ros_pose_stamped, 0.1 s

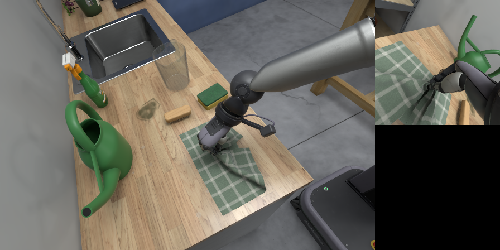R 624 -317 62, -1 0 -100, 100 1 -1, 0, tips 11 31 106, 18 39 105, 3 39 105, -11 39 102. Camera 709 -98 543, -9 -57 -82, -90 40 -18
pose: {position: {x: 0.6238, y: -0.3167, z: 0.0618}, orientation: {x: -0.703, y: -0.711, z: 0.001, w: 0.003}}
gripper: {position: 0.0000}
thumb: {thumb_x: 0.0114, thumb_y: 0.0313, thumb_z: 0.1056}
index: {index_x: 0.0175, index_y: 0.0394, index_z: 0.1045}
middle: {middle_x: 0.0030, middle_y: 0.0386, middle_z: 0.1055}
ring: {ring_x: -0.0110, ring_y: 0.0386, ring_z: 0.1022}

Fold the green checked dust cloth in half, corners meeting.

pose: {position: {x: 0.6419, y: -0.3161, z: 0.0325}, orientation: {x: -0.704, y: -0.711, z: -0.001, w: 0.000}}
thumb: {thumb_x: 0.0176, thumb_y: 0.0713, thumb_z: 0.0821}
index: {index_x: 0.0151, index_y: 0.0196, index_z: 0.0926}
middle: {middle_x: 0.0050, middle_y: 0.0281, middle_z: 0.0992}
